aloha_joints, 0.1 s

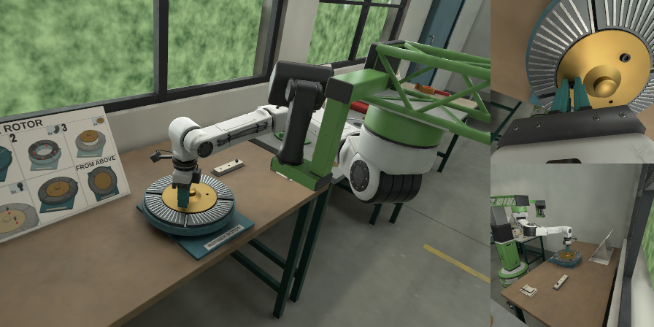R joints 34 88 -100 114 85 -82 -139, 810 124 82, -1 0 -100, 64 -77 0, 12. Torso joints 414. Base. Camera 169 664 700, 54 -68 -49, -73 -67 13
[0.600, 1.540, -1.742, 1.994, 1.477, -1.433, -2.432, 0.13, 0.414, 0.000, 0.000, 0.000]

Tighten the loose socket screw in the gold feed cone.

[0.602, 1.528, -1.735, 1.992, 1.471, -1.441, -1.957, 0.08, 0.414, 0.000, 0.000, 0.000]
